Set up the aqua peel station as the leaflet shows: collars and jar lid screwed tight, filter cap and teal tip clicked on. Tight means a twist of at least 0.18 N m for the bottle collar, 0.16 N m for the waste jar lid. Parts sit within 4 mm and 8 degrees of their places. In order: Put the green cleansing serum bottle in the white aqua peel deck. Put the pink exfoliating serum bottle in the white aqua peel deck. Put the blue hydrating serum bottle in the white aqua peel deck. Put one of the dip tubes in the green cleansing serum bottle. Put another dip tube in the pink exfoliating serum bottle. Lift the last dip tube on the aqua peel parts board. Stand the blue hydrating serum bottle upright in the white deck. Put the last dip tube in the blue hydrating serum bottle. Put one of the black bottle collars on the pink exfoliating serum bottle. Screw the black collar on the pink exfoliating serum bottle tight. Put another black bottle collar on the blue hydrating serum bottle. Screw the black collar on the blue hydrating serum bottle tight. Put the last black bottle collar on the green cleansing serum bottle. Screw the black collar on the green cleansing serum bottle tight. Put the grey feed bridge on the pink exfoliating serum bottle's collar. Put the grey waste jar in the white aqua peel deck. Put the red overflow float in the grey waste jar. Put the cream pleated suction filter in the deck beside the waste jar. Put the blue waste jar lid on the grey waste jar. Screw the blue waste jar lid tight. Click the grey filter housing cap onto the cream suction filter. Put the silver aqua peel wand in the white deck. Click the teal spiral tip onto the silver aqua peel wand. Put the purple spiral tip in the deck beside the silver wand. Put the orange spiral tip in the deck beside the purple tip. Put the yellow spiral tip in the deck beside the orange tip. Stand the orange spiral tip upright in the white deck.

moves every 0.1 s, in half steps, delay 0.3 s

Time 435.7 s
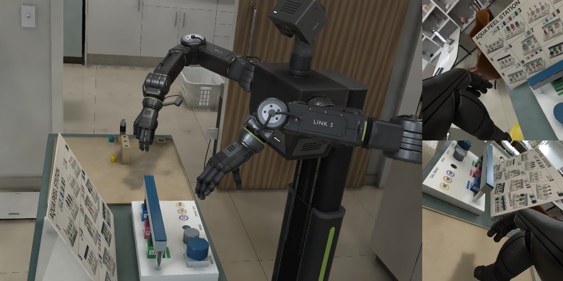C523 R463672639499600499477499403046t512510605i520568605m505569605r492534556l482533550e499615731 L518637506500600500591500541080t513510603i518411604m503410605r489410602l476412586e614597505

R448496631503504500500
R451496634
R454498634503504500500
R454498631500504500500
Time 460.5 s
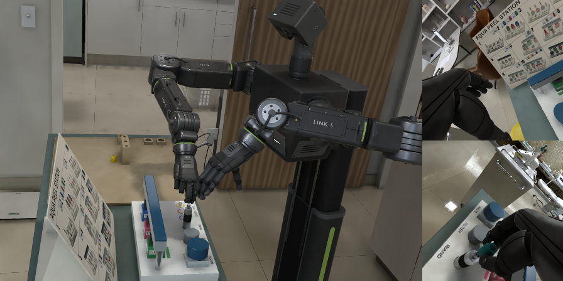C523 R502676560500600500521500402011t513525604i521550606m505548604r491536547l482535543e473616652 L518637506500600500591500541080t513510603i518411604m503410605r489410602l476412586e614598506

R499500507t502507499i498493498
hold
hold
hold
hold
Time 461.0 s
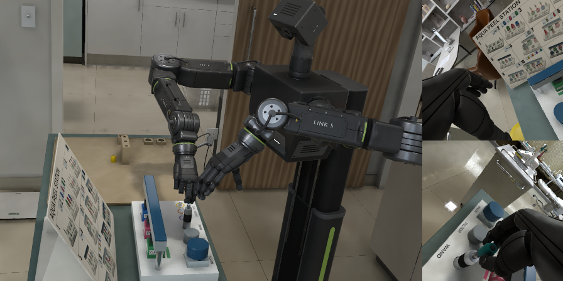C523 R501676560500600500521500402012t513525604i520550606m505548604r491536547l482535543e473616652 L518637506500600500591500541080t513510603i518411604m503410605r489410602l476412586e614598506

R500500503501500496500
R502502504503500494500
R503504503504500493500
R504506501504500493500
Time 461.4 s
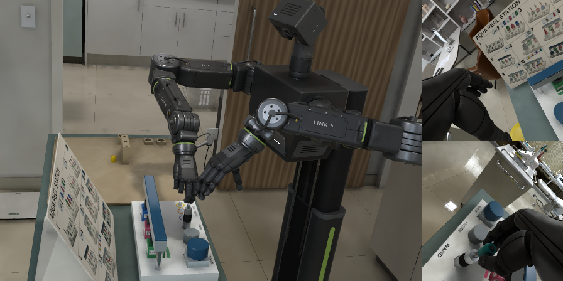C523 R501676560500600501521500402012t513524604i520550606m505548604r491536547l482535543e473616652 L518637506500600500591500541080t513510603i518411604m503410605r489410602l476412586e614598506

R504504501503500494500
hold
hold
Rt500508498i499494498
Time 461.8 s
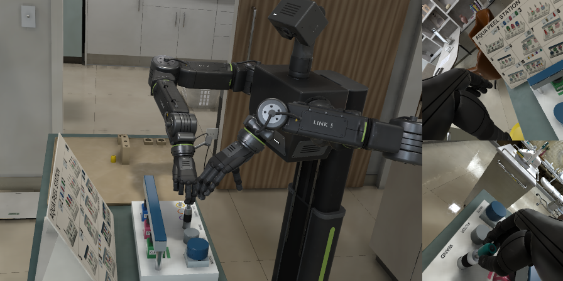C523 R502677560505600503521502402012t513524604i520550606m505548604r491536547l482535543e473618652 L518637506500600500591500541080t513510603i518411604m503410605r489410602l476412586e614598506

hold
R500498503
R500498506
R500498506501500499500
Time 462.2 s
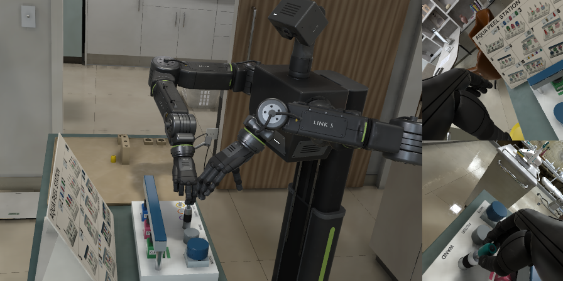C523 R502677560505600503521502402012t513525604i520550606m505548604r491536547l482535543e473618652 L518637506500600500591500541080t513510603i518411604m503410605r489410602l476412586e614598506

R503502506
R503506506
R502508504
R500508503
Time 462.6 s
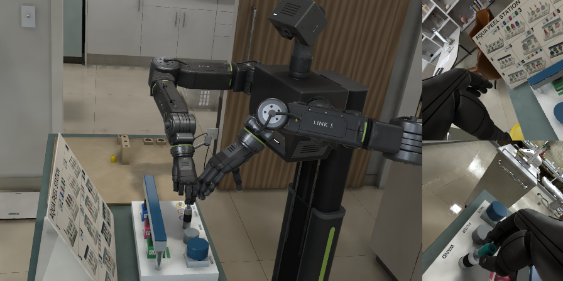C523 R502677560506600504521502402012t513525604i520550606m505548604r491536547l482535543e473618652 L518637506500600500591500541080t513510603i518411604m503410605r489410602l476412586e614598506

R501508501
R503508503
hold
R500506503
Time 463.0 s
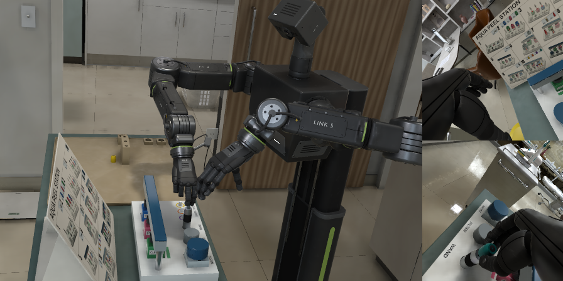C523 R502678561506600504521502402011t513524604i520549606m505548604r491536547l482535543e473619652 L518637506500600500591500541080t513510603i518411604m503410605r489410602l476412586e614598506

hold
hold
hold
R503502503
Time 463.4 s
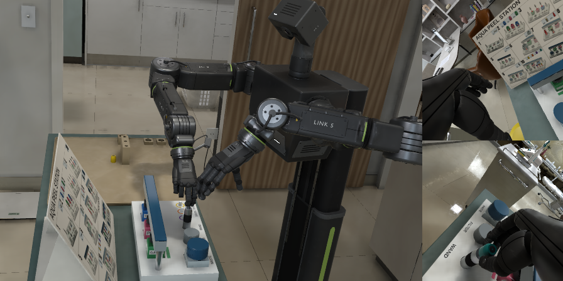C523 R502678560506600503521502402012t512524604i520549605m505548604r491536547l482535543e473619652 L518637506500600500591500541080t513510603i518411604m503410605r489410602l476412586e614598505

R501498501
hold
hold
R501498501
hold
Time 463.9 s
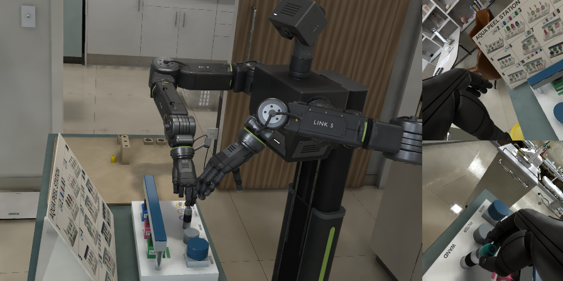C523 R502678560506600504521502402012t512524604i520549606m505548604r491536547l482535543e473619652 L518637506500600500591500541080t513510603i518411604m503410605r489410602l476412586e614598506

R503500503
R502504504
R500506503
R499508504
hold
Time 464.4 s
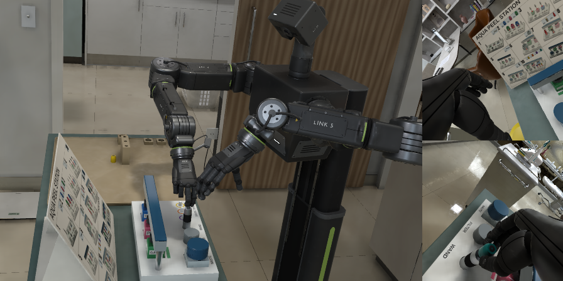C523 R502679560506600504521502402012t512524604i520549606m505548604r491536547l482535543e473619652 L518637506500600500591500541080t513510603i518411604m503410605r489410602l476412586e614598506

hold
hold
hold
R503504503t503514496i499492497m500496498
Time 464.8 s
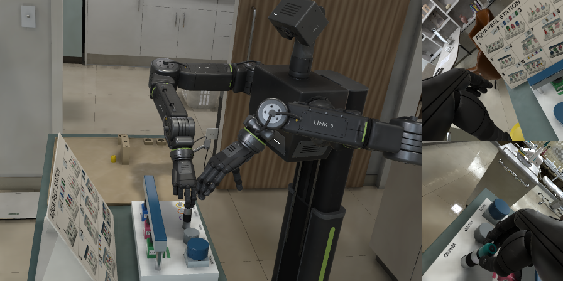C523 R502679560506600504521502402012t512524604i520549606m505548604r491536547l482535543e473620652 L518637506500600500591500541080t513510603i518411604m503410605r489410602l476412586e614598506

R503508503t504519493i498489496m500493497
R501510501t504519493
R501512501t503520493i497487495m500492497
R500512503
R502514504
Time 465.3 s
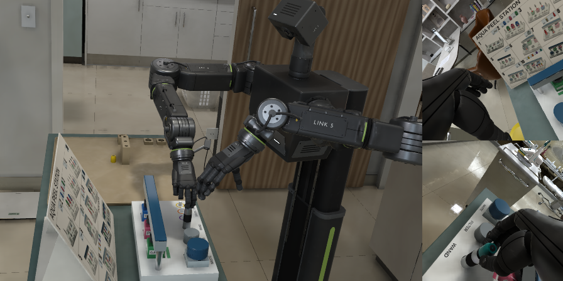C523 R502680560506600504521502402010t513526604i520549606m505548604r491536547l482535543e473620651 L518637506500600500591500541080t513510603i518411604m503410605r489410602l476412586e614598506

R500516503
R500514503
R502514504
R502512504
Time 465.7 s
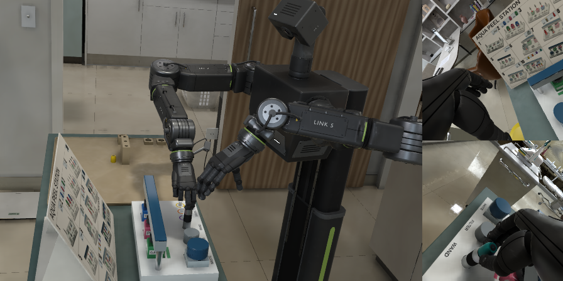C523 R502681560506600503521502402010t513525604i519549606m506547604r491536547l482535543e473621651 L518637506500600500591500541080t513510603i518411604m503410605r489410602l476412586e614598505

R503506503
R501500501
R501492501
R501488501
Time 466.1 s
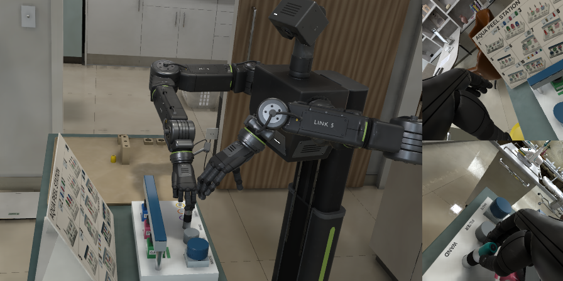C523 R502682560506600503521502402010t513525604i519549606m506547604r491536547l482535543e474621651 L518637506500600500591500541080t513510603i518411604m503410605r489410602l476412586e614598506

R501488501e501488496
hold
R502494504
hold
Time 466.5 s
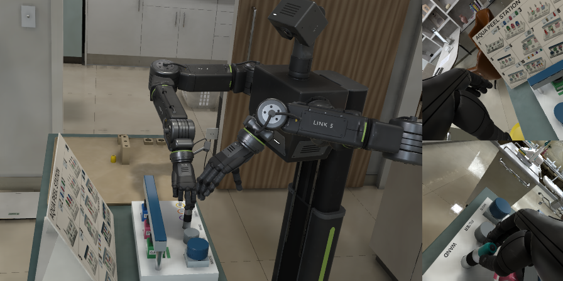C523 R502680560506600504521503402010t513525604i519549606m506548605r491536547l482535543e474620651 L518637505500600500591500541080t513510603i518411604m503410605r489410602l476412586e614598506

hold
R500504503
R502508504
R503508503i499488495m499491495
Rt502515496i499491497m499493497
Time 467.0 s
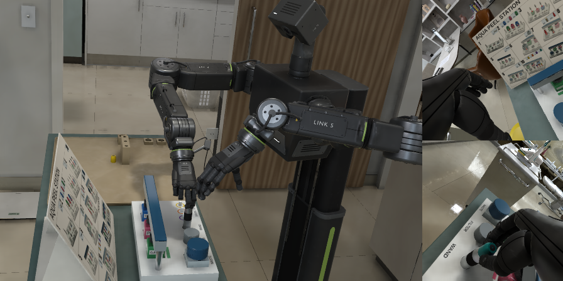C523 R502680560506600504521502402010t513525604i519549606m506548605r491536547l482535543e474620651 L518637506500600500591500541080t513510603i518411604m503410605r489410602l476412586e614597505

Rt500505499i499497499m500498499
R502498504t500499500i499501500m500501500
Ri499502500m500502500
R502494504t500499500i499502500m500502500
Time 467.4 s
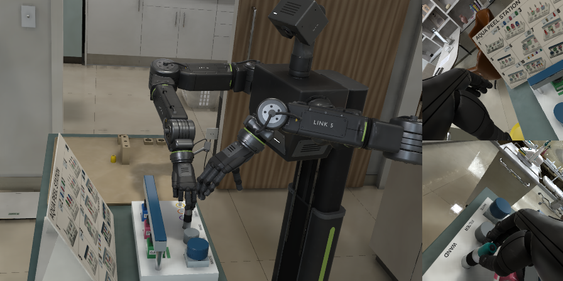C523 R502681560506600504521502402011t513525604i520549606m506547604r491536547l482535543e474620651 L518637506500600500591500541080t513510603i518411604m503410605r489410602l476412586e614597505

R502476504t500498500i499502500m500503500
R503452506i500502500
R496430510499504501500t500493500i500509500m500510501r500500502l500499503
R485422519499510501500t500488500i501514500m500515501r500499503
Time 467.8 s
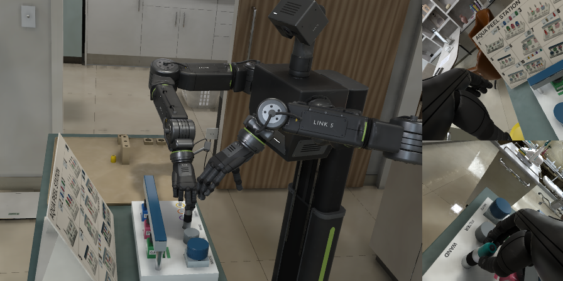C523 R502681560506600504521502402015t513523604i519552606m506550605r491536547l482535543e473620651 L518637506500600500591500541080t513510603i518411604m503410605r489410602l476412586e614597505

R459434541500520500500t500490500m500513500r501498504l501498505e492458550
R434452564500530500500t500495500r500499505l500500503e491462575
R412474579500536500500r500500503l500500502
R400490582500540503500r500501503l500500501
